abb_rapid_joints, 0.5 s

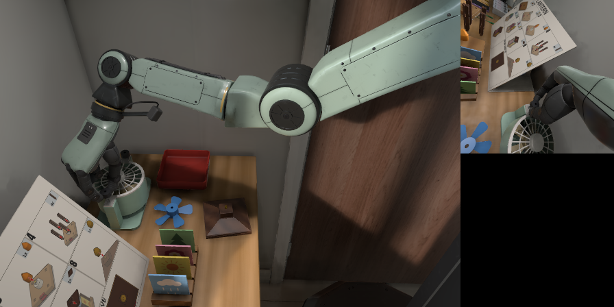R joints 17 45 51 35 -84 -72, 763 -88 884, 0 -1 -100, 59 81 -1, 7, tips 20 37 149, 21 74 151, 8 54 78, -13 51 69. Torso joints 661. Base. Camera 468 411 1426, 3 -76 -65, -100 -4 0
MoveAbsJ [17.5,44.9,51.4,34.6,-84.1,-71.6], vmax, fine, tool0;
g_MoveTo 7.3;
Set_thumb [19.6,37.3,148.6];
Set_index [20.9,73.8,150.5];
Set_middle [8.0,53.6,78.2];
Set_ring [-13.3,50.7,68.9];
Set_torso [660.8];
Set_base [0.0,0.0,0.0];

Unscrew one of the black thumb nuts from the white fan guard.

MoveAbsJ [18.1,41.5,60.8,33.6,-87.3,-65.6], vmax, fine, tool0;
g_MoveTo 0.0;
Set_thumb [19.9,43.7,146.6];
Set_index [22.2,66.1,148.2];
Set_middle [8.0,53.6,78.1];
Set_ring [-13.3,50.7,68.8];
